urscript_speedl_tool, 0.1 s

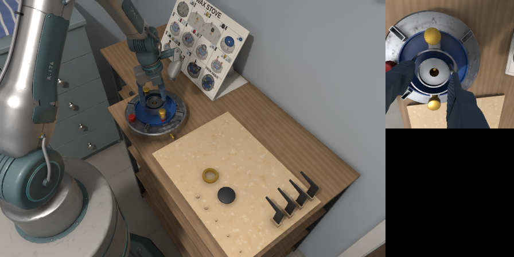R -117 782 766, 13 99 4, 95 -13 29, 60. Camera 893, 0 78 62, 100 1 0

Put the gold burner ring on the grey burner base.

speedl(in_tool([0.006, -0.004, -0.026, 0.00, 0.00, 0.00]), a=5)
rq_move(86)
